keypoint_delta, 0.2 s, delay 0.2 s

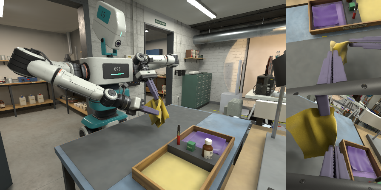R 64 232 670, 81 41 42, 56 -34 -76, 2. L 77 171 754, 39 84 -38, -70 0 -72, 2. Base. Camera 364, 0 20 98, 100 1 0

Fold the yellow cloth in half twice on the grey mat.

R476476534490526489495524482 L494494524485510507492510514 B500500500
